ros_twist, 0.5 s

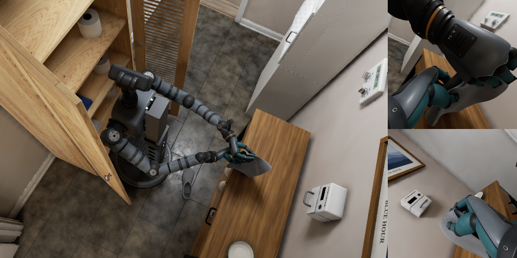R -617 -25 1059, -100 0 6, 1 100 9, 8, tips 13 36 124, 22 59 126, 4 59 127, -12 57 122, -27 53 109. L -589 -27 932, -98 7 -19, 8 100 0, 17, tips 16 -33 124, 21 -63 125, 4 -65 124, -13 -61 122, -28 -62 109. Camera -346 549 2402, 4 -39 -92, -91 -39 13

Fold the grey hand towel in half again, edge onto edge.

right_twist: {linear: {x: 0.001, y: 0.000, z: 0.000}, angular: {x: 0.00, y: 0.00, z: 0.00}}
right_gripper: {position: 0.000}
right_thumb: {thumb_x: 0.000, thumb_y: 0.000, thumb_z: 0.000}
right_index: {index_x: 0.000, index_y: 0.000, index_z: 0.000}
right_middle: {middle_x: 0.000, middle_y: 0.000, middle_z: 0.000}
right_ring: {ring_x: 0.000, ring_y: 0.000, ring_z: 0.000}
right_little: {little_x: 0.000, little_y: 0.000, little_z: 0.000}
left_twist: {linear: {x: 0.001, y: -0.001, z: -0.001}, angular: {x: 0.00, y: 0.00, z: 0.00}}
left_gripper: {position: 0.016}
left_thumb: {thumb_x: -0.001, thumb_y: 0.002, thumb_z: 0.000}
left_index: {index_x: 0.000, index_y: -0.002, index_z: 0.001}
left_middle: {middle_x: 0.000, middle_y: 0.000, middle_z: 0.002}
left_ring: {ring_x: 0.000, ring_y: 0.000, ring_z: 0.000}
left_little: {little_x: 0.000, little_y: 0.000, little_z: 0.000}
